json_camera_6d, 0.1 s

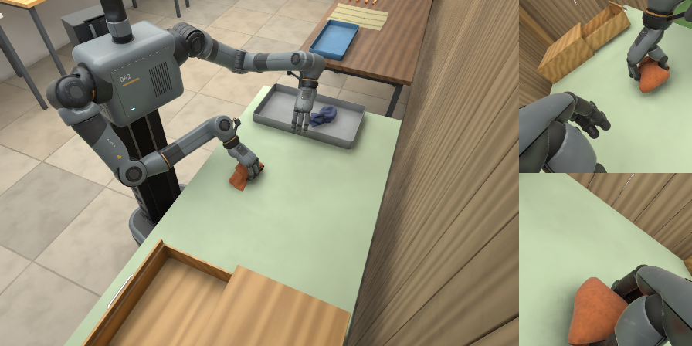R -41 -7 1308, 3 67 74, 81 43 -41, 26, tips 17 24 122, 25 65 123, 6 67 124, -14 65 121. L 155 -203 1312, -1 66 75, 25 -72 65, 70, tips 16 -3 123, 27 -89 125, 6 -90 124, -16 -90 121. Base. Camera 988, 0 -66 -75
{"right": {"position": [-0.041, -0.007, 1.308], "rotation": [0.590, -0.610, 0.529, 0.807, 0.425, -0.410], "gripper": 0.026, "thumb": [0.017, 0.024, 0.122], "index": [0.025, 0.065, 0.123], "middle": [0.006, 0.067, 0.124], "ring": [-0.014, 0.065, 0.121]}, "left": {"position": [0.155, -0.203, 1.312], "rotation": [-0.969, -0.194, 0.155, 0.248, -0.722, 0.646], "gripper": 0.070, "thumb": [0.016, -0.003, 0.123], "index": [0.027, -0.089, 0.125], "middle": [0.006, -0.090, 0.124], "ring": [-0.016, -0.090, 0.121]}, "base": [0.000, 0.000, 0.000]}

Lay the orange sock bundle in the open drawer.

{"right": {"position": [-0.040, -0.003, 1.311], "rotation": [0.592, -0.605, 0.532, 0.805, 0.423, -0.415], "gripper": 0.025, "thumb": [0.017, 0.023, 0.123], "index": [0.025, 0.064, 0.124], "middle": [0.006, 0.065, 0.124], "ring": [-0.013, 0.061, 0.121]}, "left": {"position": [0.156, -0.203, 1.312], "rotation": [-0.969, -0.195, 0.154, 0.248, -0.722, 0.646], "gripper": 0.070, "thumb": [0.017, -0.003, 0.123], "index": [0.028, -0.089, 0.125], "middle": [0.006, -0.091, 0.124], "ring": [-0.017, -0.090, 0.121]}, "base": [0.000, 0.000, 0.000]}
